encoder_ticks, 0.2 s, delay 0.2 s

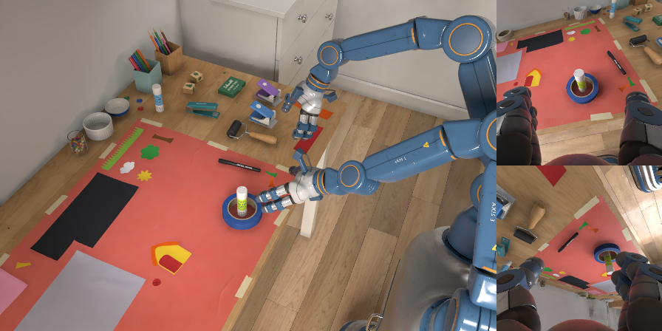R joints 21 27 10 91 -6 43 -145, 557 -273 946, 31 27 -91, -69 73 -2, 90, tips 0 -57 116, 15 55 118, -15 56 118. L joints -85 63 -62 124 -5 -15 131, 500 -48 930, 81 -5 -59, -14 -98 -11, 115, tips 0 72 116, 15 -70 118, -15 -71 118. Torso joints 93. Camera 251 677 1821, 29 -62 -73, -90 -43 1
2284,2361,2167,3086,1979,2540,394,90,0,-57,116,15,55,118,-15,56,118,1084,2760,1347,3462,1994,1877,3544,115,0,72,116,15,-70,118,-15,-71,118,93

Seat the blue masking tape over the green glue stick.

done
